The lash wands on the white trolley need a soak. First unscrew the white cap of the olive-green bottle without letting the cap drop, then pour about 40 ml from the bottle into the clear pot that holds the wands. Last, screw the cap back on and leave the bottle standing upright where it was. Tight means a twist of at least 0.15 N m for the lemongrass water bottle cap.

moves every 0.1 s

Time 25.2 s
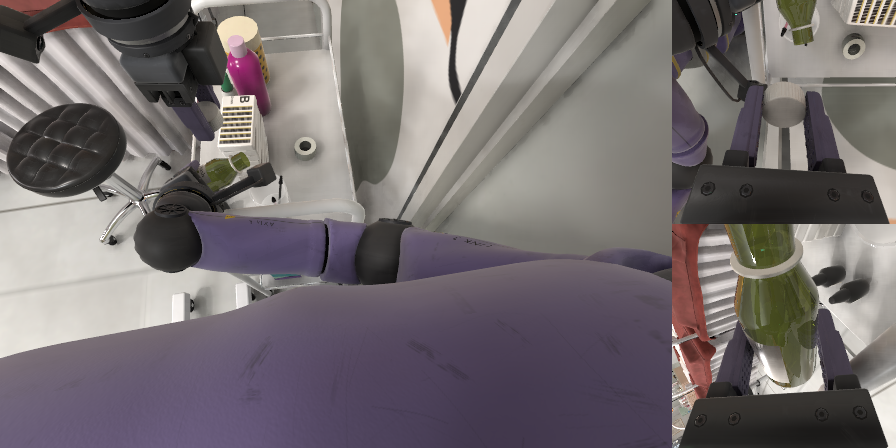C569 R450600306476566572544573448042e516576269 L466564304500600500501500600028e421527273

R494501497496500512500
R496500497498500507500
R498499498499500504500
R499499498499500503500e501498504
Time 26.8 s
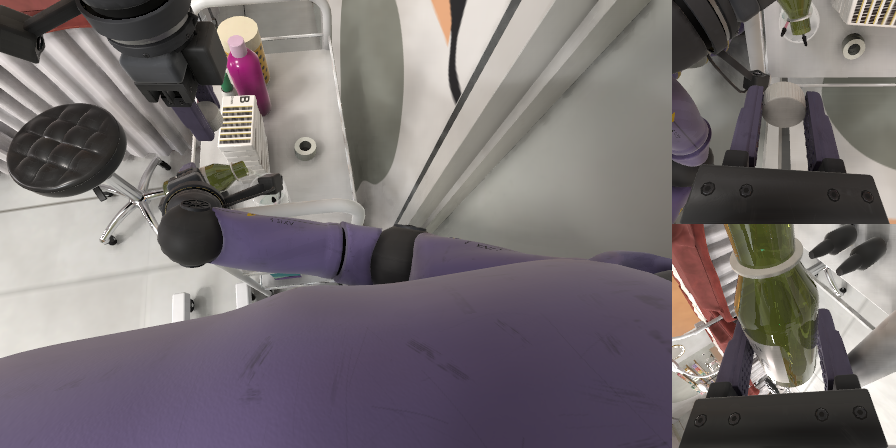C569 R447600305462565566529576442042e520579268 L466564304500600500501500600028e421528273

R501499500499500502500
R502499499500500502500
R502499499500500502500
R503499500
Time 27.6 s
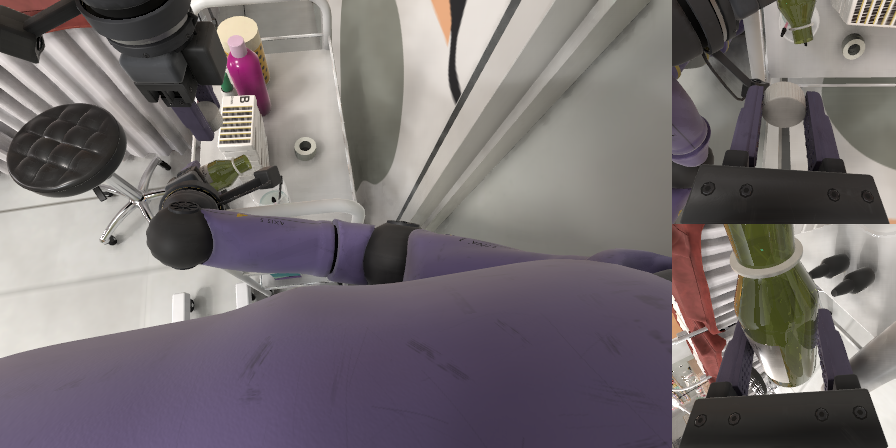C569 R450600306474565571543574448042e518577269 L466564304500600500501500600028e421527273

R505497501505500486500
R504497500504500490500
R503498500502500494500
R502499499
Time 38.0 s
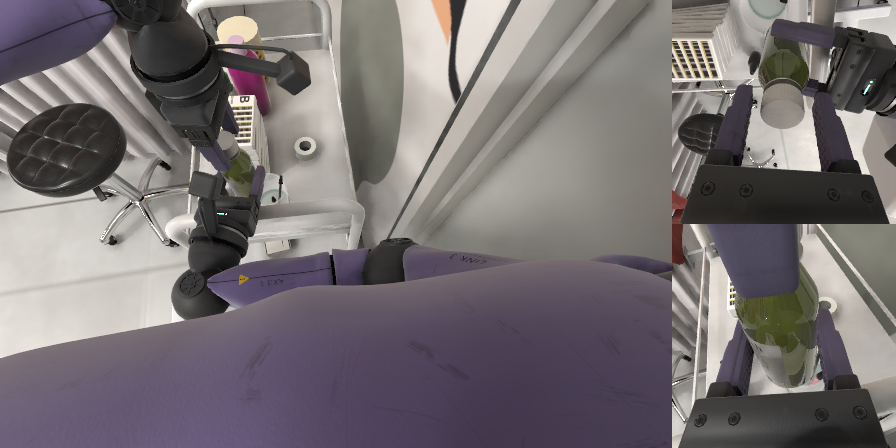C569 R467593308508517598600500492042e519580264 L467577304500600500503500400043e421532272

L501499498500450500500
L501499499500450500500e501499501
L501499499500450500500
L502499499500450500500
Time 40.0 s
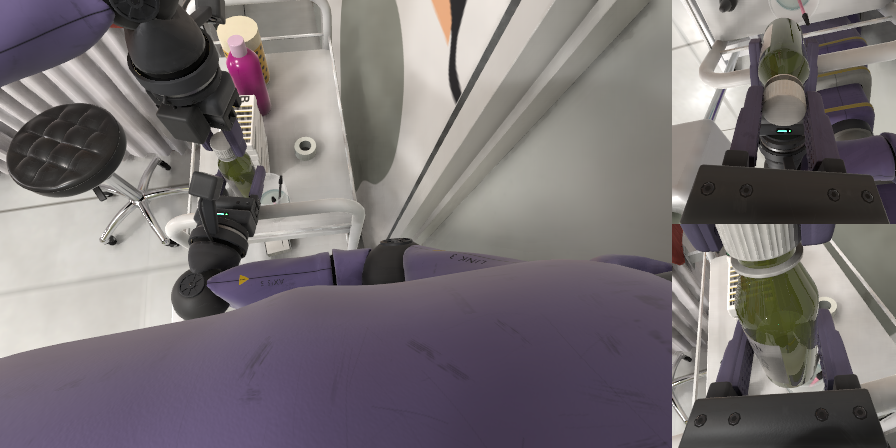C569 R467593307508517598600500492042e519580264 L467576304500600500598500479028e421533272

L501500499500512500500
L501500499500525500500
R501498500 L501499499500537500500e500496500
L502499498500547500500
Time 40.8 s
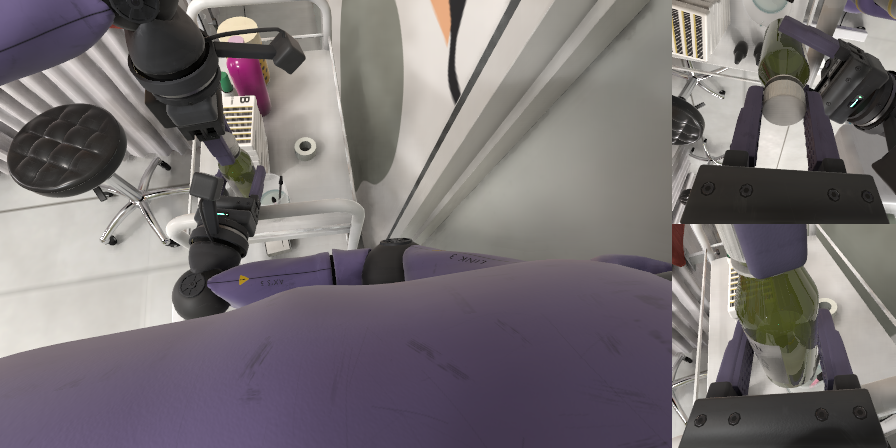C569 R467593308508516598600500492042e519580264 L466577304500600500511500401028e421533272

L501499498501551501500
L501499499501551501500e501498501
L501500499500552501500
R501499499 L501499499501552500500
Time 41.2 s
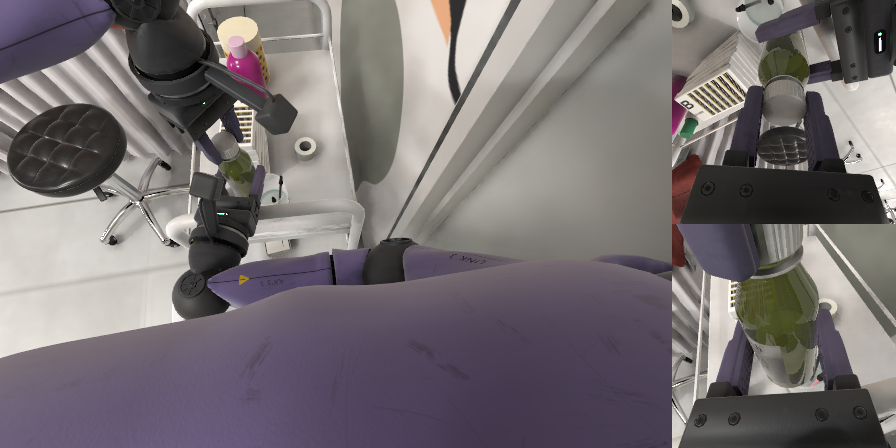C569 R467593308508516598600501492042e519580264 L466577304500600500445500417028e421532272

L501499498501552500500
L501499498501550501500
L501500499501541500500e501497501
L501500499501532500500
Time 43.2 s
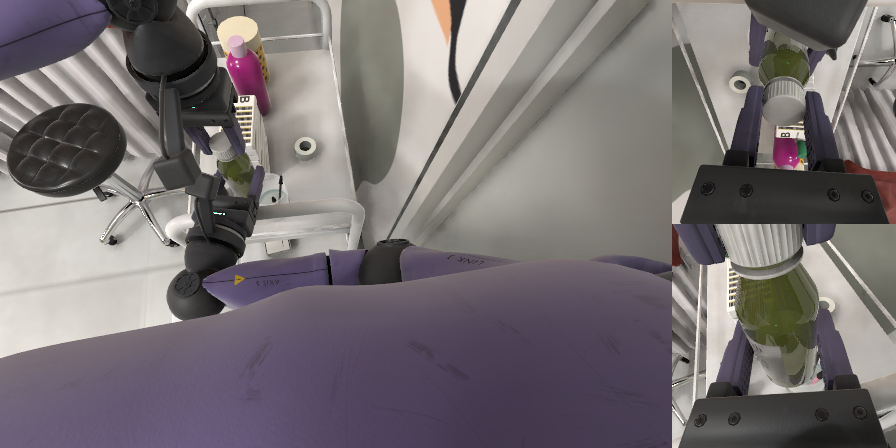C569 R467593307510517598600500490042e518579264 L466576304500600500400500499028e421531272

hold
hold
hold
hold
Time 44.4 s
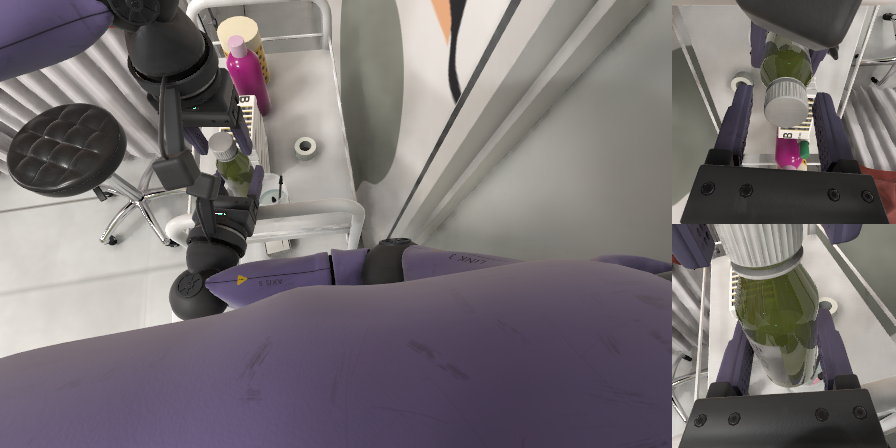C569 R466593307508517598600500492042e518580264 L466577304500600500400500500043e421531272

L500499499
L500499500502499500500
L501499500509499500500
L502499500517499500500
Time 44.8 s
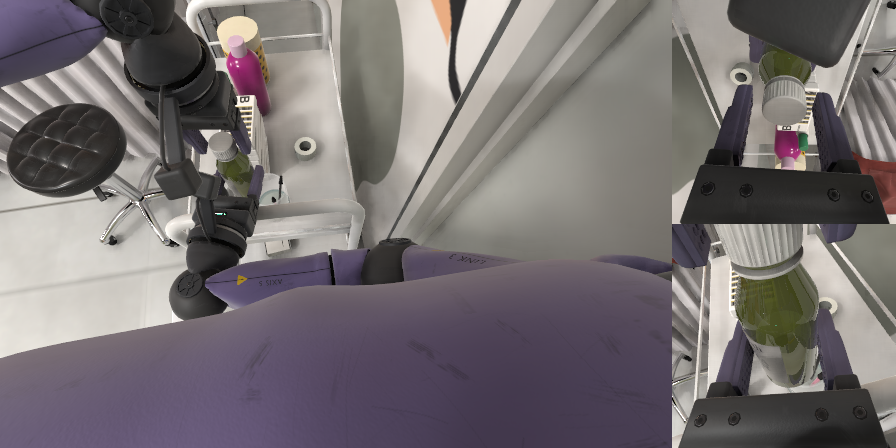C569 R466593307508517598600500492042e518580264 L466577304500600510400500499043e419531271

L501500500522499501500
L501500500522499501500
L502499499514499500500
hold
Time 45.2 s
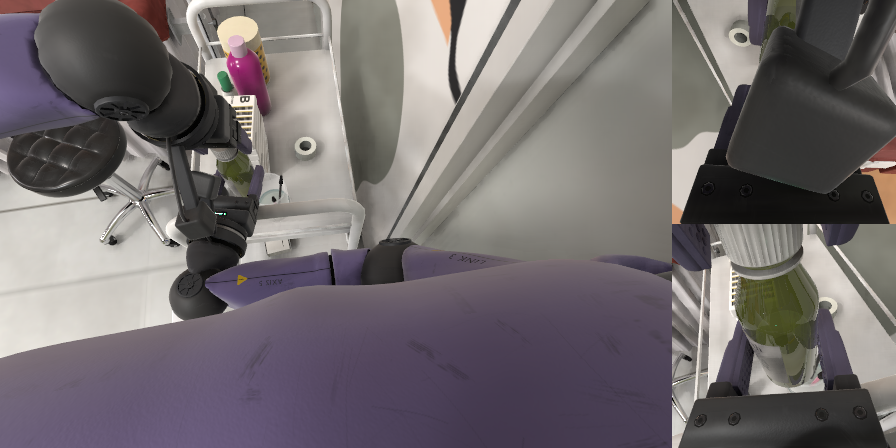C569 R466593308508517598600500492042e518580264 L466577305499594535400500498043e416533267

hold
L501499500500500500460
L501499499500500500460
L501499499500500500460
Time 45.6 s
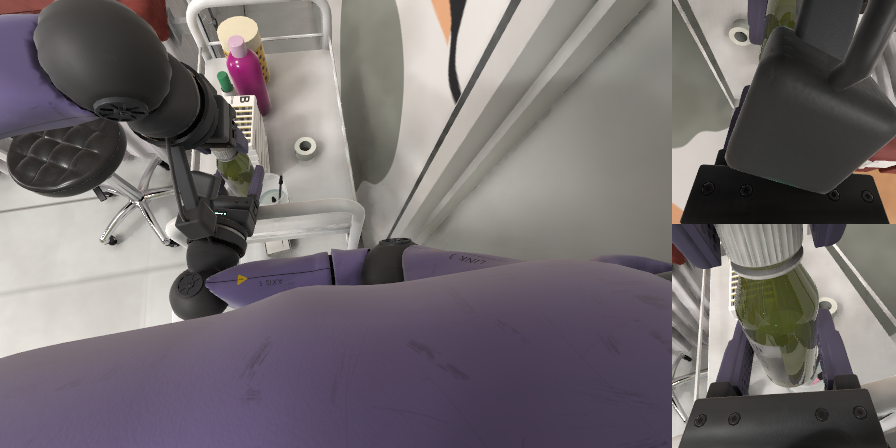C569 R466593307508517598600500492042e518580264 L466577305499594535400500498029e416533267

L501500499500500500465
hold
hold
hold
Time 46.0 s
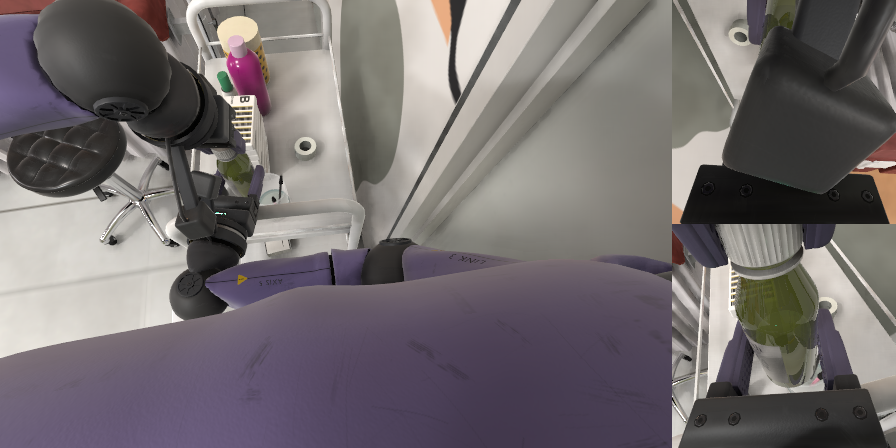C569 R466593308508517598600500492042e518580264 L466577305499594535400500498028e416533267

hold
R501498499500500500526
hold
hold
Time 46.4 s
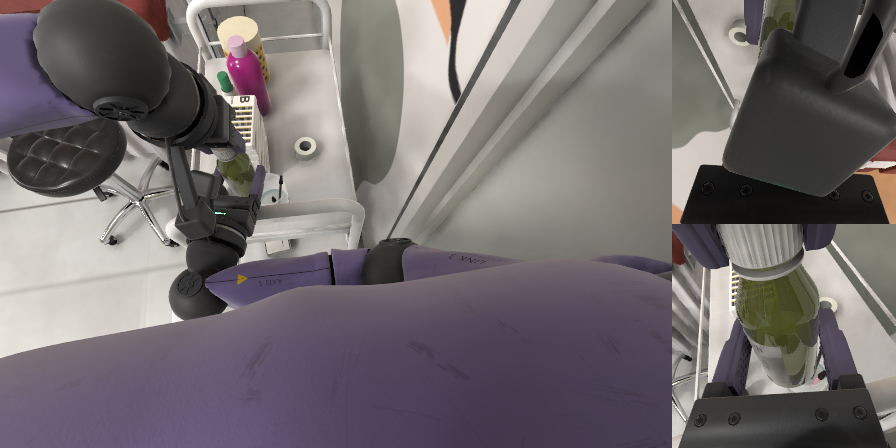C569 R466592307508517598600500492053e518580264 L466577305499594535400500498028e416533267

hold
hold
hold
hold
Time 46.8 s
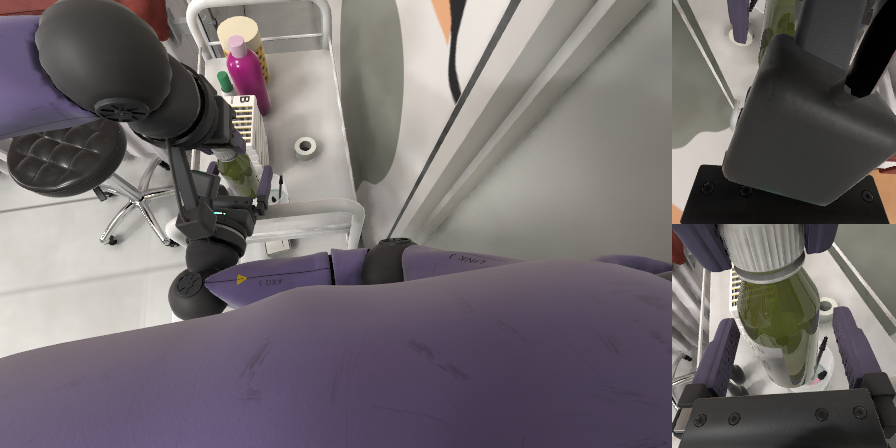C569 R466592307508517598600500492068e518579264 L466577305499594535400500498028e416533267

hold
L502497508
L502495519
L497492531
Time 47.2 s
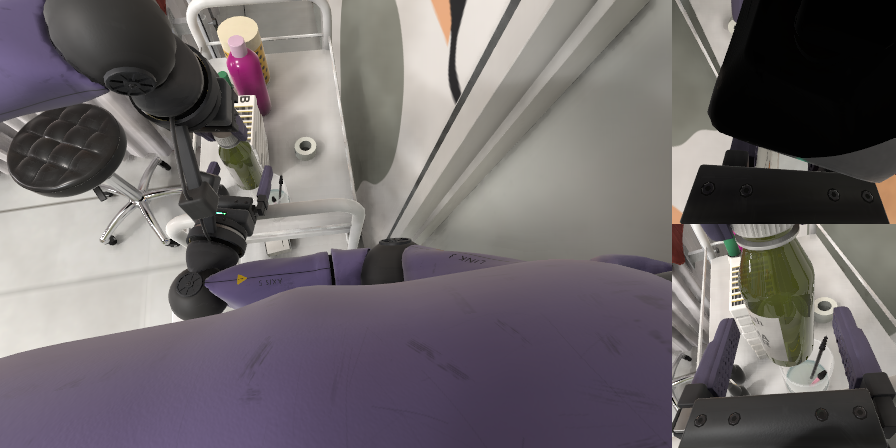C569 R466592308508517598600500492068e518580264 L466576309499594534400500498028e417532269

L489489539
L479488539
L471490536
L467492534
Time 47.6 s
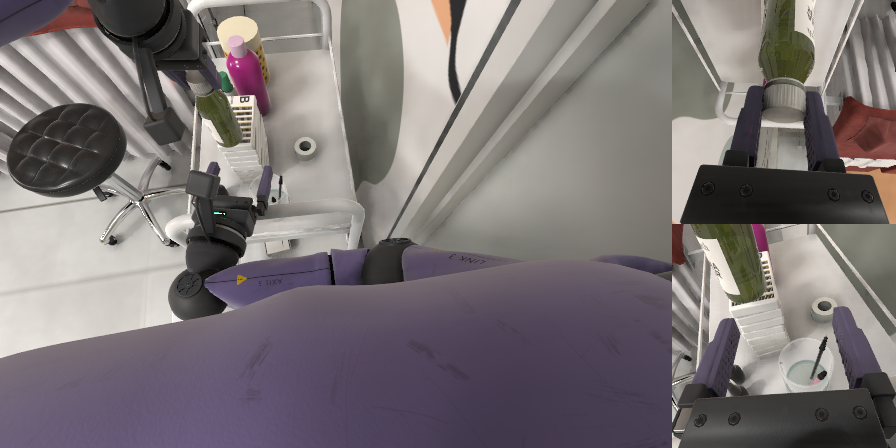C569 R466592307508517598600500492068e518579264 L455572328500594534400500498028e419530270

L467494532
L468499533
L470507533
L478522524
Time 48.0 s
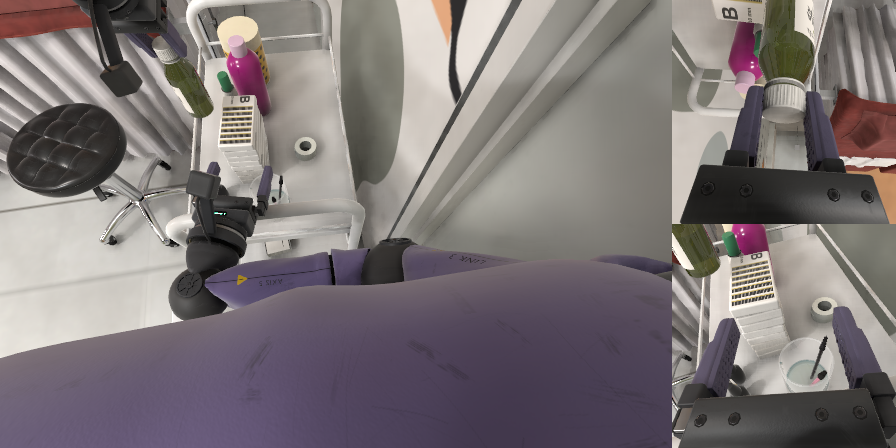C569 R466592307508517598600500492068e519580264 L442574343500594534400501498028e422531273

L486536514
L492544506
L496545501e509519504
L499541499
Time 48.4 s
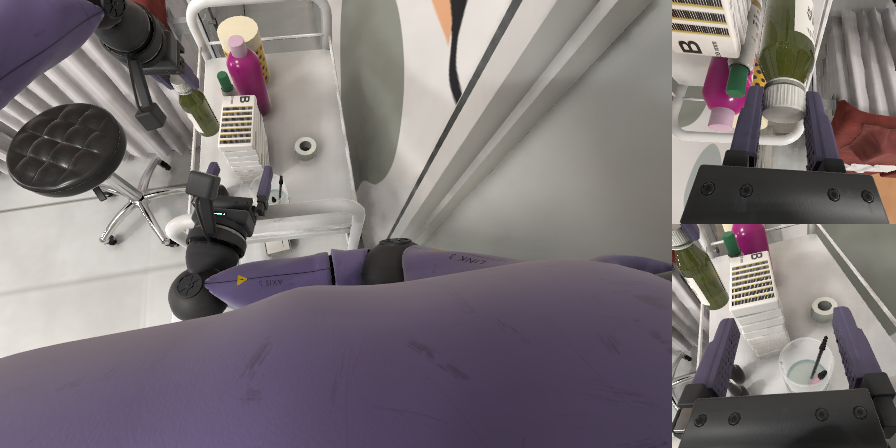C569 R466592307508517598600500492068e519579264 L438594346499594535400500498028e425539275

L500536498
L501529498
L501522498
L502516498
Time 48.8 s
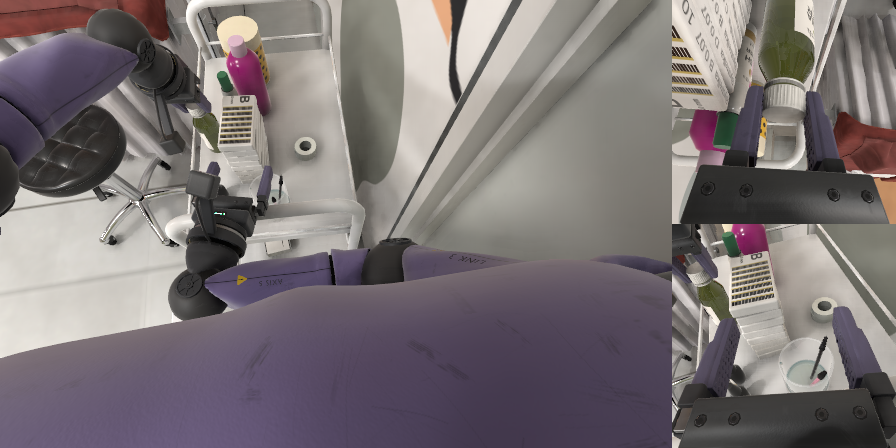C569 R466592307508517598600500492068e519580264 L438606346499594535400500498028e429545275

L502511499
L502506499
L501503498
hold
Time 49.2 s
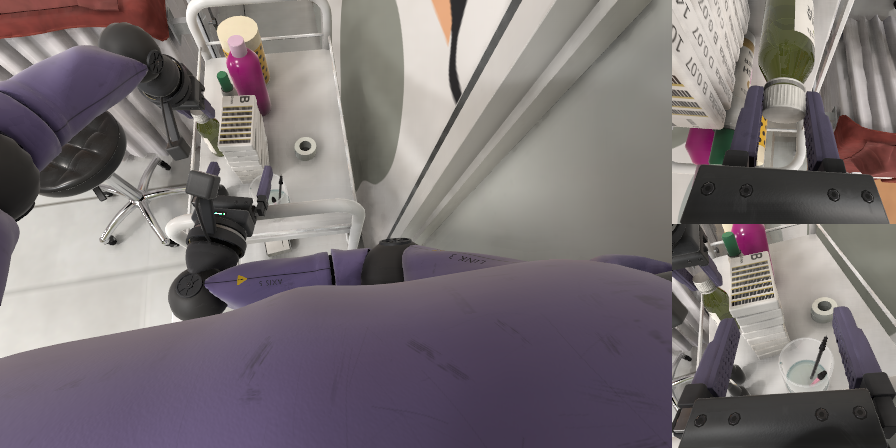C569 R466592307508517598600500492068e519580264 L438609346499594535400500498028e431547276

hold
L502499498
hold
L502499498500500500515
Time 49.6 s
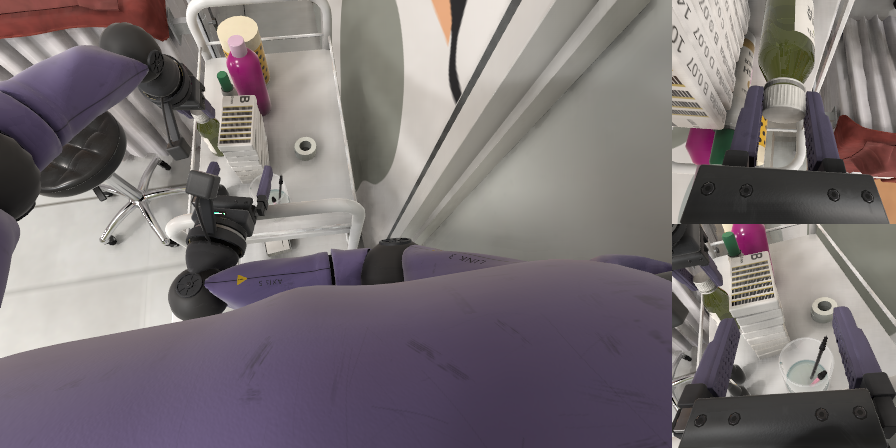C569 R466592307508517598600500492068e519580264 L438609346499594535400500498028e431547276

hold
hold
hold
L501498497
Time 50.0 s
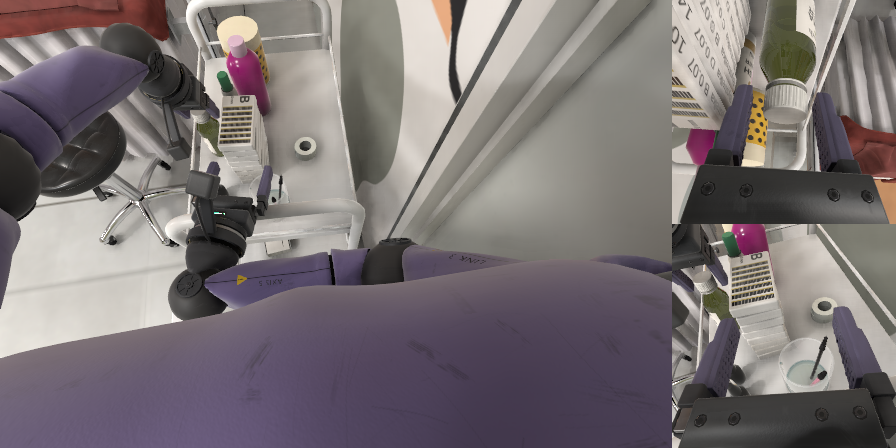C569 R466592307508517598600500492068e518579264 L438609346499594535400500498043e431548276

L501492495
L502484493
L502472489
L502461486
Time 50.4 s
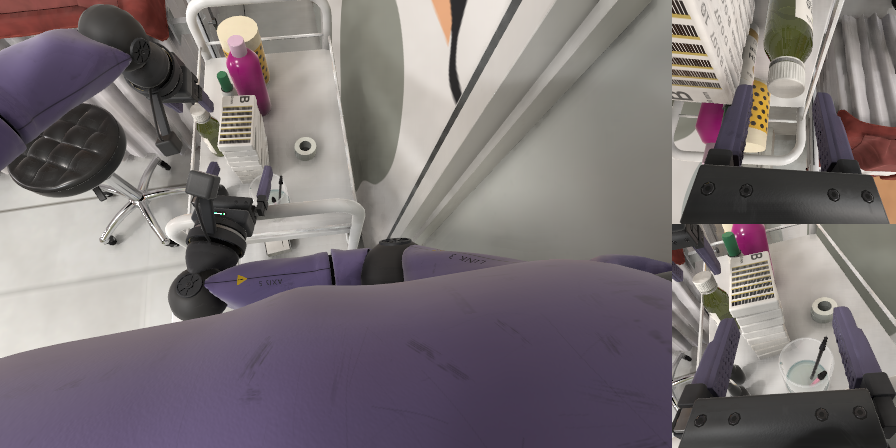C569 R466592307508517598600500492068e519580264 L438600343499594535400500498043e426544274

L502459485
L502464487
L502479492
L502492496499500500500
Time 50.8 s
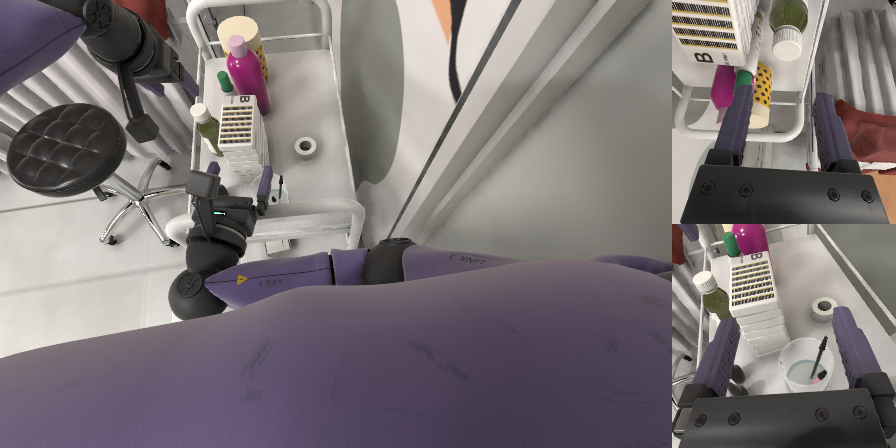C569 R466592307508517598600500492068e519580264 L439588339499594535400500498043e420538270

L501498498
hold
hold
hold
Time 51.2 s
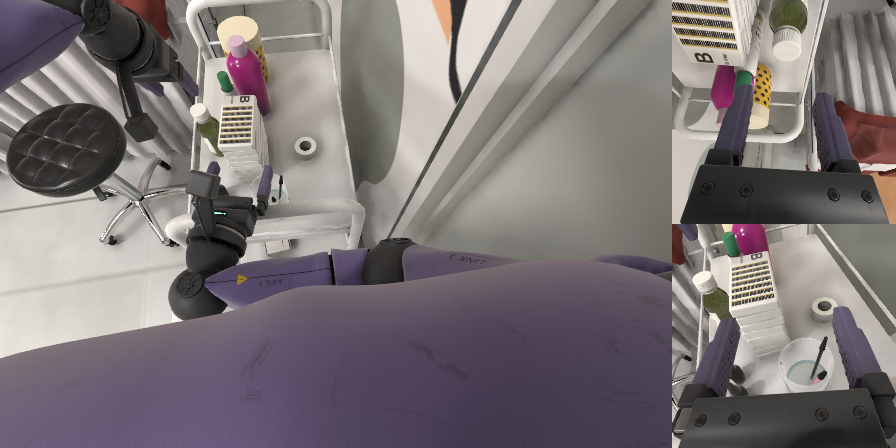C569 R466592307508517598600500492068e519580264 L439588339499594534400500498043e420538270

hold
L501499499
hold
hold
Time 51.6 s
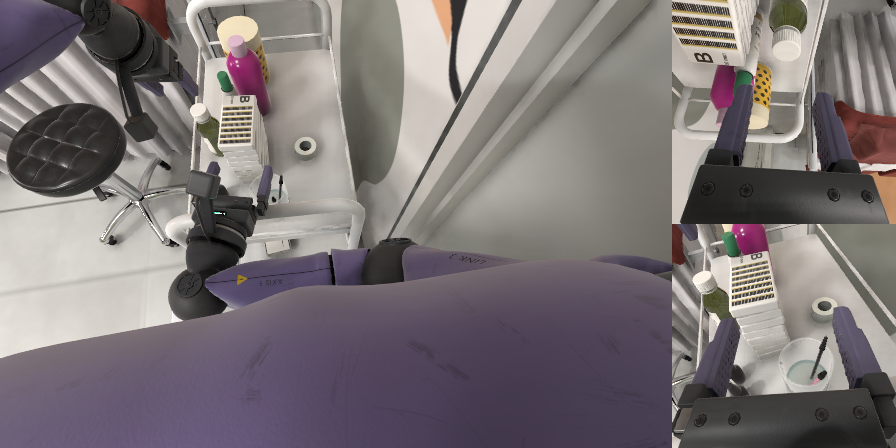C569 R466592307508517598600500492068e519580264 L439588339499594534400500498043e420538270

hold
hold
hold
hold
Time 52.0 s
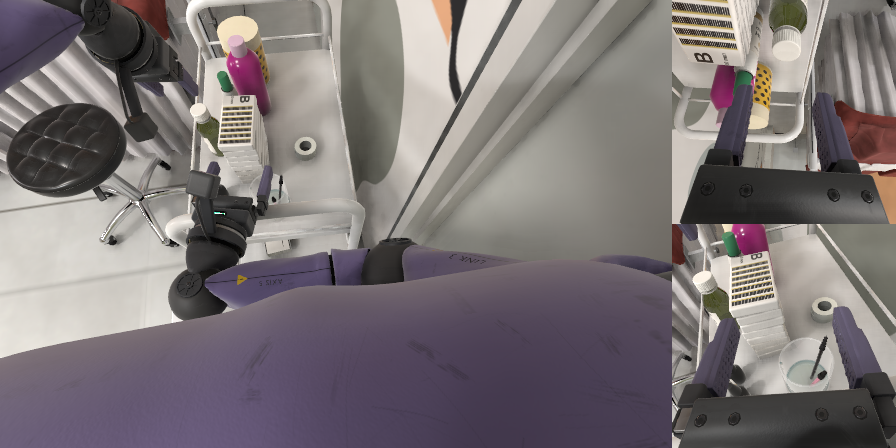C569 R466592307508517598600500492068e519580264 L439588339499594534400500498043e420538270

hold
hold
hold
hold
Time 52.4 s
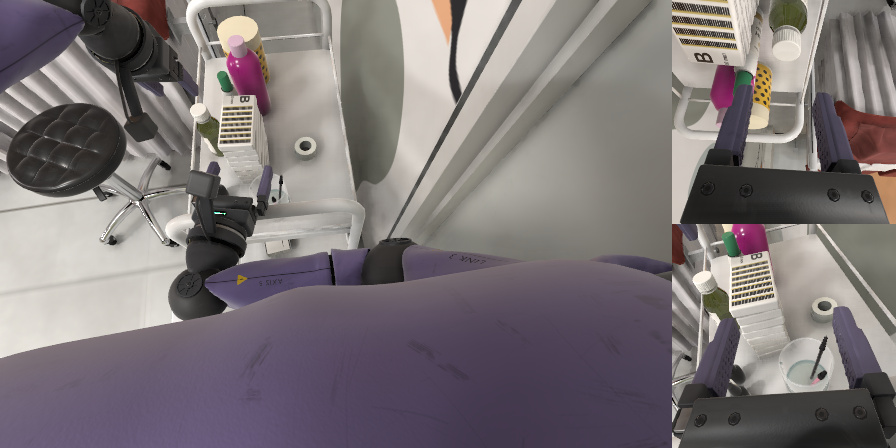C569 R466592307508517598600500492068e519580264 L439588339499594534400500498043e420538270

done
